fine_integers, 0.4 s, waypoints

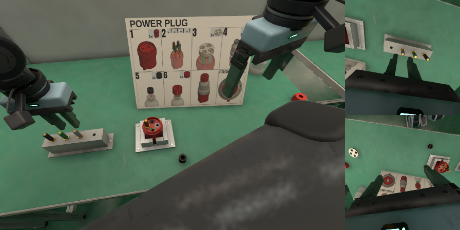R 313 -299 240, 0 0 -100, 0 100 0, 110. L 495 112 123, 0 0 -100, 34 94 0, 26. Camera 178 -35 453, 52 -28 -81, -48 -88 0
31260,-29878,24023,23,31393,2,11000,49531,11182,12301,-5425,-30936,9,2637

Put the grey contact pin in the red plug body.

31259,-29895,24000,23,31402,-6,11000,49437,11327,8161,-5445,-30938,-9,2636
